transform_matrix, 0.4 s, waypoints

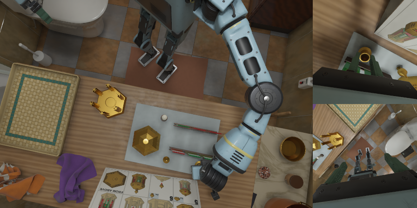R 414 -122 428, 0 0 -100, 0 -100 0, 110. L 417 639 56, 0 1 -100, 73 -69 0, 29. Base. Camera 431 386 1028, -9 -8 -99, -68 73 0
right matrix: 1.000 0.000 0.000 0.414 0.000 -1.000 0.000 -0.122 0.000 0.000 -1.000 0.428; gripper: 0.110
left matrix: 0.687 0.726 0.004 0.417 0.726 -0.687 0.007 0.639 0.008 -0.002 -1.000 0.056; gripper: 0.029
base: 0.000 0.000 0.000

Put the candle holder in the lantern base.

right matrix: 1.000 0.000 0.001 0.414 0.000 -1.000 0.000 -0.123 0.001 0.000 -1.000 0.429
left matrix: 0.687 0.727 0.006 0.420 0.727 -0.687 0.007 0.615 0.009 -0.001 -1.000 0.182; gripper: 0.024
